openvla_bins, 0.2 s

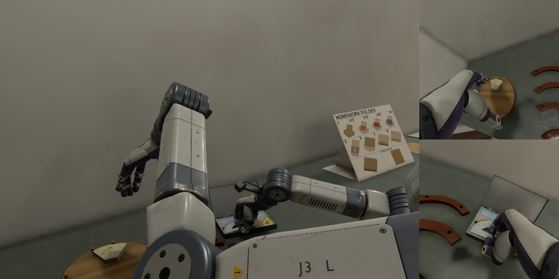R 92 280 957, -26 95 16, -29 -24 93, 3, tips 18 34 106, 18 59 108, 6 43 69, -10 41 61, -21 40 55. L -120 115 667, 4 96 26, 87 9 -48, 96, tips 15 12 123, 21 -106 124, 4 -106 125, -13 -107 122, -28 -104 102. Base. Camera 1296, -4 -96 -26

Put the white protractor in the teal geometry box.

128 127 128 128 128 128 0 128 128 128 128 128 128 128 128 128 128 128 128 128 128 128 128 128 128 128 128 128 255 128 128 128 128 128 128 128 128 128 128 128 128 128 128 128 128 128 128
